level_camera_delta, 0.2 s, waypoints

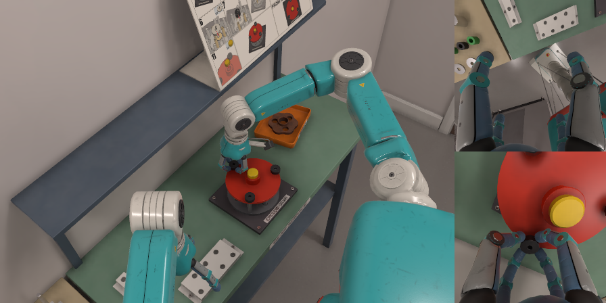R -34 1001 791, -8 99 7, -80 -3 -60, 25, tips 0 -19 122, 19 0 123, 0 18 123, -19 0 123. L -131 778 358, 0 100 0, 27 0 96, 126, tips 0 73 123, 73 0 123, 0 -73 123, -73 0 123. Camera 1100, -4 77 64, 100 5 0

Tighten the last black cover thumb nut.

R501501500502477498505t500497500i503500500m500501500r498500500 L500500500
